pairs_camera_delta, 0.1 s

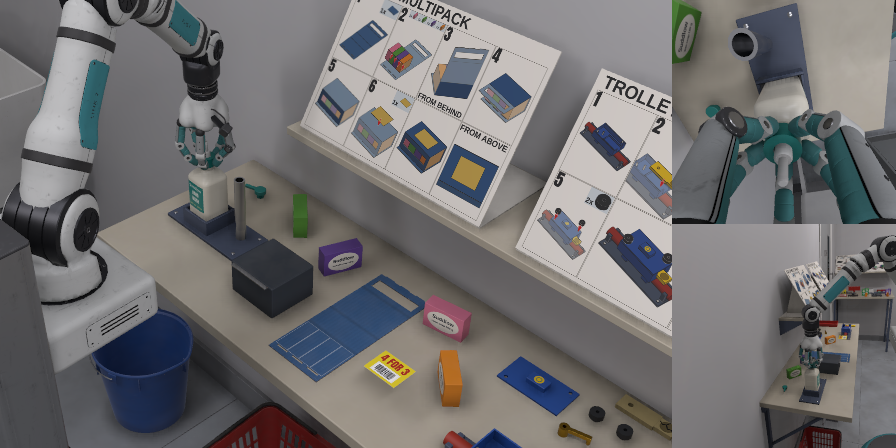R -267 -137 1967, -3 80 60, -93 -25 28, 28, tips 0 -22 146, 20 -6 146, 12 17 146, -13 19 146, -22 -7 146. Base. Camera 1238, 4 -80 -59

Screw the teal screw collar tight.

position x=+0 y=+0 z=+0 rotation rx=-0.4 ry=+13.8 rz=+10.7 grip=-15 thumb thumb_x=+0 thumb_y=+17 thumb_z=-9 index index_x=-24 index_y=+9 index_z=-15 middle middle_x=-16 middle_y=-20 middle_z=-15 ring ring_x=+13 ring_y=-19 ring_z=-13 little little_x=+24 little_y=+7 little_z=-14
